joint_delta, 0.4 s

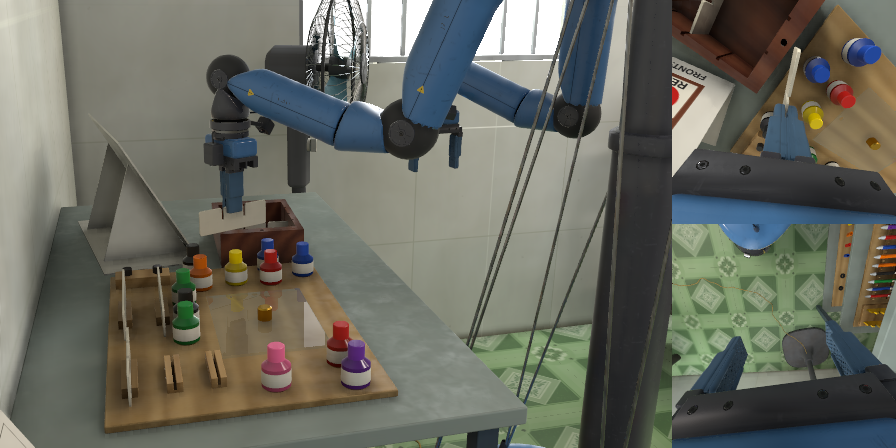R joints 0 -6 117 0 -111 33, 390 -216 120, 0 0 -100, 54 84 0, 94. L joints 16 14 95 0 -109 59, 499 340 130, 0 1 -100, -97 25 0, 2. Torso joints 765. Base. Camera -396 1317 496, 54 -79 -29, -82 -57 1

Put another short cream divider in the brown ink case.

R501500500501500500500 L381555418502528469498 B500500500
